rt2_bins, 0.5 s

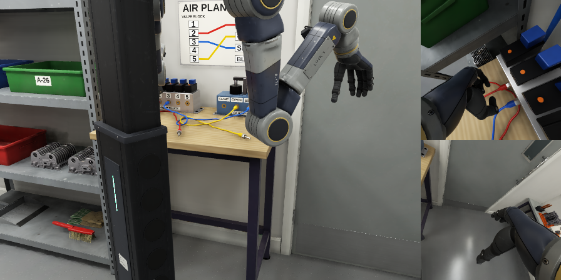R 417 -266 1071, 0 0 -100, 100 0 0, 96, tips 15 -12 123, 21 106 124, 4 106 125, -13 107 122, -28 104 102. L 382 669 927, 31 -17 -94, 51 -80 31, 15, tips 16 -26 107, 17 -68 107, 7 -44 68, -10 -41 62, -21 -40 56. Base. Camera -486 -710 1276, 62 70 -34, 75 -67 -1

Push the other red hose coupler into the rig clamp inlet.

0 128 128 128 128 128 128 0 128 128 128 128 128 128 128 128 128 128 128 128 128 128 128 109 93 139 137 129 56 215 128 128 128 128 128 129 128 128 131 128 128 130 128 128 129 128 128 128
